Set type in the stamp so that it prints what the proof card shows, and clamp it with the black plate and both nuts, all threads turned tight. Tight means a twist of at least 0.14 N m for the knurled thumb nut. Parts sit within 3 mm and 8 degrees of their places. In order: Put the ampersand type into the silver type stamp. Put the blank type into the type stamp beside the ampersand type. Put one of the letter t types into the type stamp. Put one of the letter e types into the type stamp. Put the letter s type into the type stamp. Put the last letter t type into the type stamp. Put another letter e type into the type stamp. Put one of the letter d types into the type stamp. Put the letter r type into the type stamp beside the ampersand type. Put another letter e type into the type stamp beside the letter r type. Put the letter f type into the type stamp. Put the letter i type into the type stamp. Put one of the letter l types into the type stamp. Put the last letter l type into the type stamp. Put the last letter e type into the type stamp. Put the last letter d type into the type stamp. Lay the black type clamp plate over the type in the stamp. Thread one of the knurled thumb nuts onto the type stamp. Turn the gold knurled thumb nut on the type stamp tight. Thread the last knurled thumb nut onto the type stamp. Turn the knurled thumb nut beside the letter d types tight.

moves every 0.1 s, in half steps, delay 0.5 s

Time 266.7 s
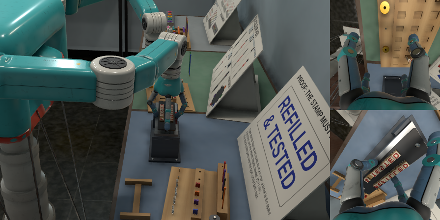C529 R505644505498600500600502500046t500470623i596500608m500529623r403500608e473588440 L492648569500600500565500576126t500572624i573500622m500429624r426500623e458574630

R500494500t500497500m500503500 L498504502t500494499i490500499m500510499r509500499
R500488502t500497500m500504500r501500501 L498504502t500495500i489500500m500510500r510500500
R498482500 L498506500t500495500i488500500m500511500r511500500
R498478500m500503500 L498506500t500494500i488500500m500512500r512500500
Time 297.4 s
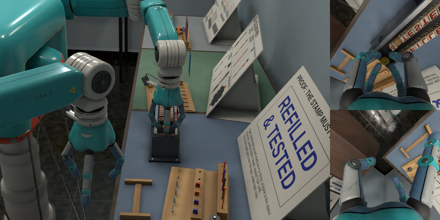C529 R467623407500600500600500500057t500465623i596500609m500535623r405500610e413570359 L504642486500600500498500600027t500521624i520500623m500480623r480500623e482574553

L498496500500564500500t500499500i498500499m500502499r501500500
L498498500500600500500t500495497i492500496m500508496r506500497
L498498500500616500500t500491495i487500493m500513493r512500493
L498496500500618500500t500489494i484500492m500516492r515500492
L498496500500618500500i485500492m500515492
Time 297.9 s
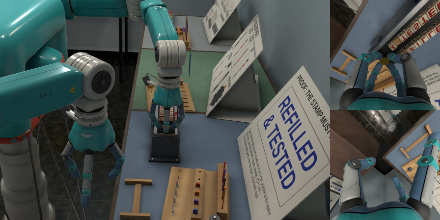C529 R467623407500600500600500500057t500465623i596500609m500535623r405500610e413570359 L504642486500600500503500600020t500516623i517500624m500483624r483500623e482574553

L496496499500620500500
L496494499500618500500
L496494499500620500500
L496494499500620500500
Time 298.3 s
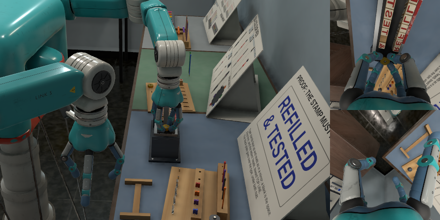C529 R467623407500600500600500500057t500465623i596500609m500535623r405500610e413570359 L504642486500600500571500570017t500515623i515500623m500484623r484500623e482576554

L496494501500618500500
L496496501500620500500
L496494499500620500500
L496494499500620500500
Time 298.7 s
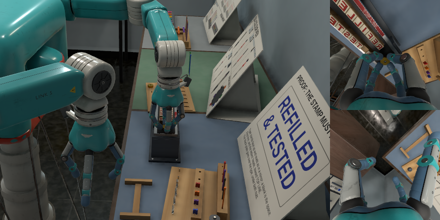C529 R467624407500600500600500500057t500465623i596500609m500535623r405500610e413570359 L504642486500600500600500500017t500515623i515500623m500485623r484500623e482578554

L498494502500618500500
L498494502500618500500
L498494502500620500500
L498494502500620500500
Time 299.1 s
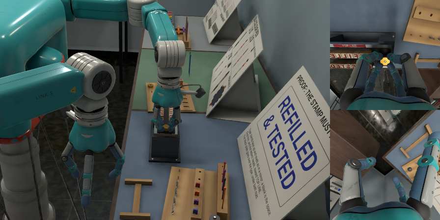C529 R467624407500600500600500500057t500465623i596500609m500535623r405500610e413570359 L504642486500600500563500422017t500515623i515500623m500485623r485500623e483579554

L498494502500618500500
L498494502500618500500
L498494502500620500500
L498496502500618500500
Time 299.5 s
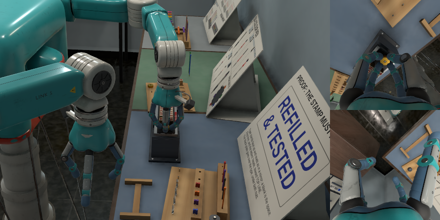C529 R467624407500600500600500500057t500465623i596500609m500535623r405500610e413570359 L504642486500600500479500402017t500515623i515500623m500485623r485500623e483580554

L496496501500618500500
L498496502500620500500
L498496500500618500500
L498496500500618500500
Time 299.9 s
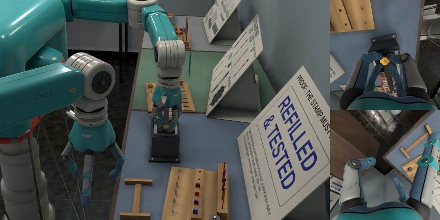C529 R467624407500600500600500500057t500465623i596500609m500535623r405500610e413570359 L504642486500600500411500455017t500515623i515500623m500485623r485500623e483581555

L498496500500612500500
L498494500500570500500
L498494500500524498500
hold
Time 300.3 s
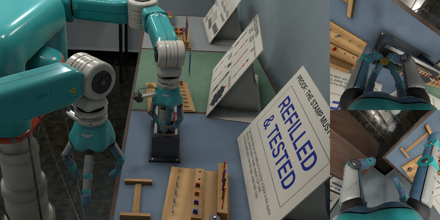C529 R467624407500600500600500500057t500465623i596500609m500535623r405500610e413570359 L504642486500600500414500551017t500515623i515500623m500485623r485500623e483582555

L498496500500500500500
hold
L498494500t500492496i489501495m500511495r510501495
L498494500500498500500t500497499i496500499m500504499r504500499
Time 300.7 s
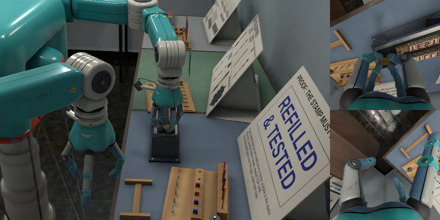C529 R467624407500600500600500500057t500465623i596500609m500535623r405500610e413570359 L504642486500600500461500592017t500515623i515500623m500485623r485500623e483582555

L498492500500492500500t500501500i501500500m500499500r499500500
L498486500500468500500t500502500i502500500m500498500r498500500
L498484500500440500500t500503499i503500499m500497499r497500499
L498488500500412500500
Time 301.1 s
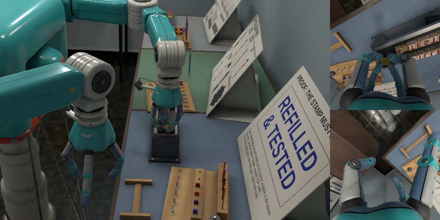C529 R467623407500600500600500500057t500465623i596500609m500535623r405500610e413570359 L504642486500600500462500592017t500515623i515500623m500485623r485500623e483582555

L498494502500394500500t500502500i503500500r498500500
L500496502500384500500m500498500
L500496502500382500500t500501500
L498498500500382500500t500501500i501500500
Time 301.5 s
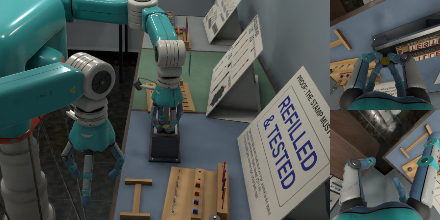C529 R467623407500600500600500500057t500465623i596500609m500535623r405500610e413570359 L504641486500600500447500585021t500517623i517500623m500483623r483500623e483581555

L496498499500382500500
L498496502500382500500
L500496502500382500500
L498496502500382500500
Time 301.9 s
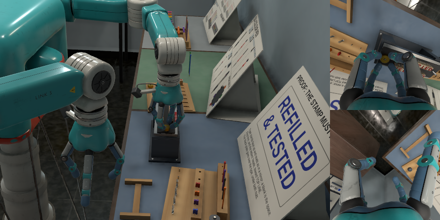C529 R467623407500600500600500500057t500465623i596500609m500535623r405500610e413570359 L504640486500600500402500521025t500519623i519500623m500480623r481500623e483580555

L498496500500384500500
L498496500500382500500
L498496500500382500500
L498496500500382500500
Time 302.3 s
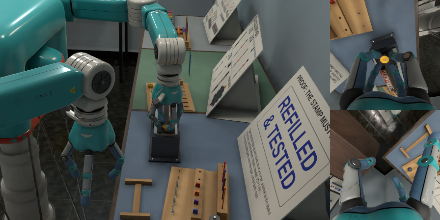C529 R467623407500600500600500500057t500465623i596500609m500535623r405500610e413570359 L504640486500600500416500446027t500520623i520500623m500480623r481500623e483580555

L498496500500382500500
L500496502500382500500
L500496502500382500500
L498496500500382500500
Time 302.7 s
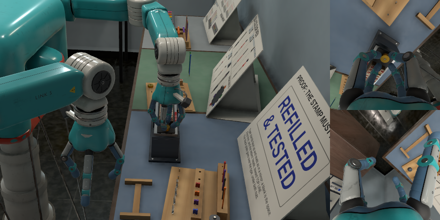C529 R467623407500600500600500500057t500465623i596500609m500535623r405500610e413570359 L504640486500600500499500400027t500520623i520500623m500480623r481500623e483578555

L498496500500382500500
L498496500500382500500
L498496500500382500500
L498496500500382500500
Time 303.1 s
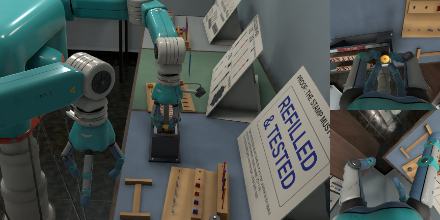C529 R467623407500600500600500500057t500465623i596500609m500535623r405500610e413570359 L504640486500600500577500436027t500520623i520500623m500480623r481500623e483577555

L498498500500382500500
L498498500500382500500
L498498500500384500500
L498502500500396500500
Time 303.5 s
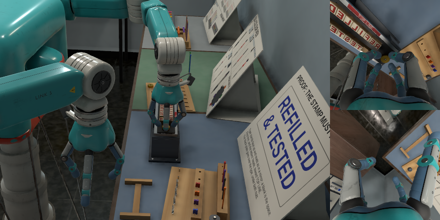C529 R467623407500600500600500500057t500465623i596500609m500535623r405500610e413570359 L504640486500600500598500520027t500520623i520500623m500480623r481500623e482575554

L498506500500414500500
L500504500500450500500
L500500500500484500500
hold
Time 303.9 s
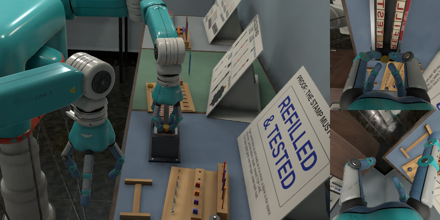C529 R467623407500600500600500500057t500465623i596500609m500535623r405500610e413570359 L504641486500600500557500582027t500520623i520500623m500480623r481500623e482574554

L498496502
Lt500497500i496500500m500503500r503500500
Lt500496500i495500500m500504500r504500500
L498496500500504500500t500496500i495500500m500504500
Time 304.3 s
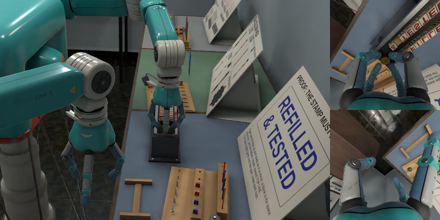C529 R467623407500600500600500500057t500465623i596500609m500535623r405500610e413570359 L504642486500600500499500600027t500520623i520500623m500480623r481500623e482573553

L498496500500514500500t500496500i495500500m500504500r504500500
L498496500500530500500i499500499m500505500r499500500
L498498502500562500500t500497499i494500497m500505498r506500498
L498498502500592500500t500490495i484500491m500515492r516500492
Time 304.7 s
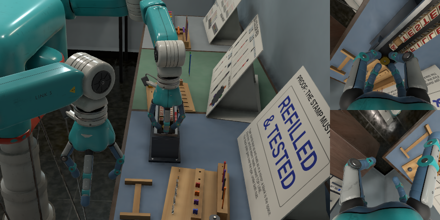C529 R467623407500600500600500500057t500465623i596500609m500535623r405500610e413570359 L504642486500600500499500600024t500519623i519500623m500481623r481500623e482573553

L498498502500606500500t500484490i476500485m500523485r524500485
L498496500500610500500t500483489i475500484m500524484r525500484
L498496500500610500500t500484490i476500485m500523485
L498496502500612500500i477500486
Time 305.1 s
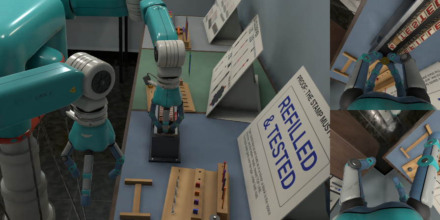C529 R467623407500600500600500500057t500465623i596500609m500535623r405500610e413570359 L504642486500600500516500599019t500516624i516500624m500484624r483500623e482574553

L498496500500610500500
L498496500500608500500
L498496500500610500500
L496496499500610500500
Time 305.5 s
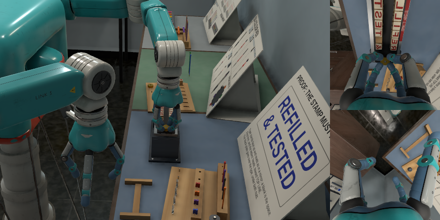C529 R467624407500600500600500500057t500465623i596500609m500535623r405500610e413570359 L504642486500600500575500566016t500515622i514500622m500485622r485500622e482576554

L496496499500612500500
L496496499500612500500
L496494499500610500500
L496494501500610500500
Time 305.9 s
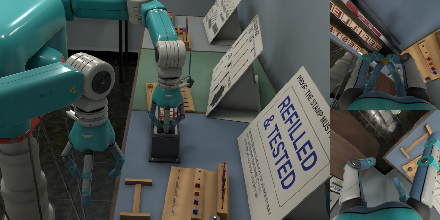C529 R467623407500600500600500500057t500465623i596500609m500535623r405500610e413570359 L504642486500600500599500490016t500515622i514500622m500485622r485500622e482577554

L496496501498610500500
L496496501500610500500
L496496501500610500500
L496496501500612500500
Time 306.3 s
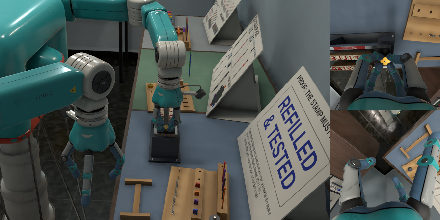C529 R467624407500600500600500500057t500465623i596500609m500535623r405500610e413570359 L504642486500600500551500414016t500515622i514500622m500485622r485500622e483579554

L496496501500612500500
L498496502500606500500
L498496502502580500500
L498496500500462500500
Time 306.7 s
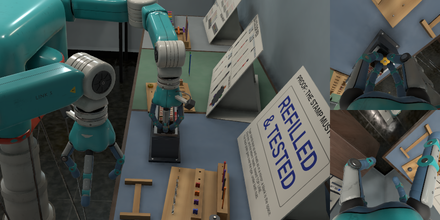C529 R467624407500600500600500500057t500465623i596500609m500535623r405500610e413570359 L504642486500600500472500404016t500515622i514500622m500485622r485500622e483580554

hold
hold
hold
hold
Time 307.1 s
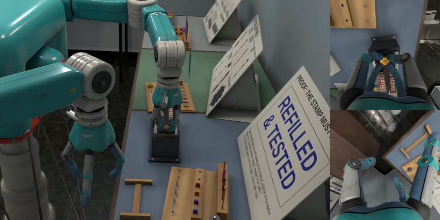C529 R467624407500600500600500500057t500465623i596500609m500535623r405500610e413570359 L504642486500600500412500452016t500515622i515500623m500485622r485500622e483581555

hold
hold
hold
L498496500500510500500t500480487i470500478m500529479r528500480
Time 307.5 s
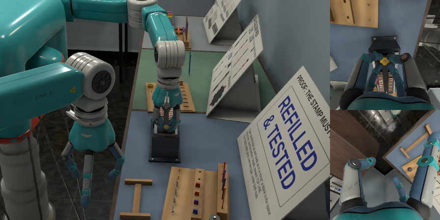C529 R467623407500600500600500500057t500465623i596500609m500535623r405500610e413570359 L504642486500600500426500432016t500514622i515500623m500485622r485500622e483581555

L500496500500522500500i469500477m500530478r530500479
L500496502500526500500t500479486r530500478
L498496502500526500500m500530478
L498496502500528500500
L500496500500528500500
L500496500500528500500
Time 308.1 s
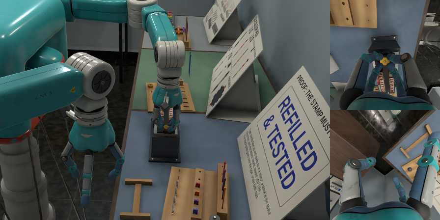C529 R467623407500600500600500500057t500465623i596500609m500535623r405500610e413570359 L504642486500600500422500437016t500514622i515500623m500485622r485500622e483581555

L500496500500528498500
L498496502500522498500
L498496502500514500500
L500496500500510500500
